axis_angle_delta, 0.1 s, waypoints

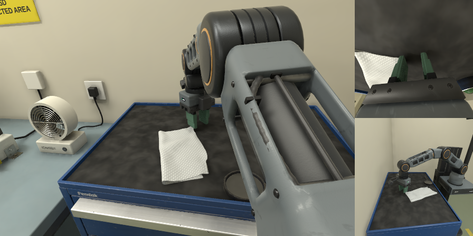R 249 -573 23, 0 0 -100, -72 -69 0, 33. Camera 163 5 343, 23 -86 -46, -97 -21 -8

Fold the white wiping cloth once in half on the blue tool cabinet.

position: -0.7 -0.7 4.0; rotation: -1.00 0.03 0.09 0.2
